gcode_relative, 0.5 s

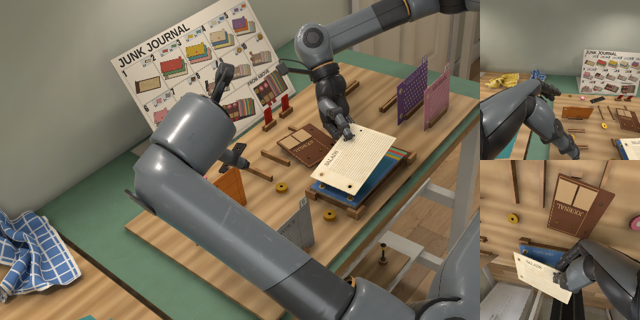R 439 8 895, -76 62 -18, 8 -18 -98, 0, tips 17 41 123, 24 53 125, 6 51 124, -13 49 121. L 503 377 1087, -2 -61 -79, -98 -12 12, 96, tips 17 13 122, 29 -106 123, 6 -107 125, -18 -107 121. Base. Camera 58 865 1581, 49 -63 -61, -84 -52 -14

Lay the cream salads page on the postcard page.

T1 G91 G1 X0.0 Y-0.9 Z-2.0 A0.4 B-0.2 C0.0 S0.0
